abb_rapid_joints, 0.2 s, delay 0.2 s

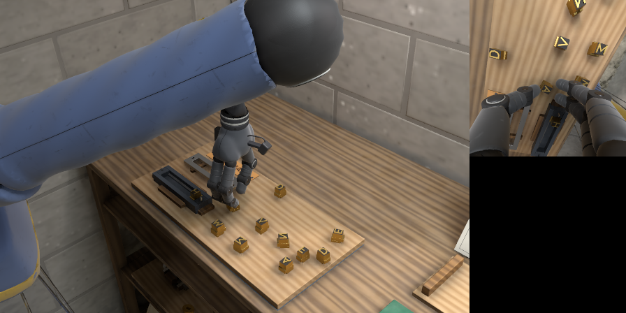R joints 118 31 -120 124 -65 15 -30, 604 -122 74, -7 0 -100, -87 -49 6, 27, tips 0 -25 176, 15 24 178, -15 25 178. Torso joints 580. Camera 226 -997 829, 33 75 -57, 90 -44 -6
MoveAbsJ [118.1,31.4,-120.3,124.0,-65.2,15.3,-30.4], vmax, fine, tool0;
g_MoveTo 27.4;
Set_thumb [0.0,-25.5,176.5];
Set_index [15.2,24.2,178.2];
Set_middle [-15.2,24.6,178.5];
Set_torso [580.1];

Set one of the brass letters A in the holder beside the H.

MoveAbsJ [116.8,31.2,-120.7,123.8,-64.9,13.8,-30.5], vmax, fine, tool0;
g_MoveTo 27.8;
Set_thumb [0.0,-25.6,176.5];
Set_index [15.2,24.3,178.2];
Set_middle [-15.2,24.5,178.6];
